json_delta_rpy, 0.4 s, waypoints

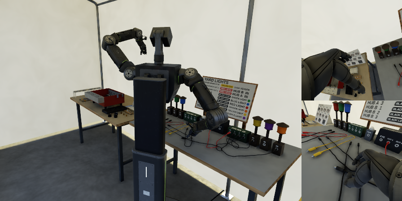R 231 -182 860, 5 54 -84, 100 -10 0, 15, tips 14 20 91, 14 59 91, 5 36 62, -8 34 56, -18 33 50. L 479 305 1465, 0 0 -100, -100 0 0, 81, tips 13 10 103, 18 -89 104, 3 -90 105, -11 -90 102, -24 -88 86. Base. Camera -1211 -461 1570, 89 37 -28, 38 -92 0

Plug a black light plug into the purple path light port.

{"right": {"position": {"x": 4.1, "y": 17.7, "z": -4.9}, "rotation": {"roll": 0.0, "pitch": 0.1, "yaw": -1.2}, "thumb": {"thumb_x": -0.2, "thumb_y": -0.4, "thumb_z": -0.1}, "index": {"index_x": -0.3, "index_y": 0.4, "index_z": 0.5}, "middle": {"middle_x": -0.7, "middle_y": 0.0, "middle_z": 0.2}, "ring": {"ring_x": 0.0, "ring_y": 0.0, "ring_z": 0.1}, "little": {"little_x": 0.1, "little_y": 0.0, "little_z": 0.0}}}
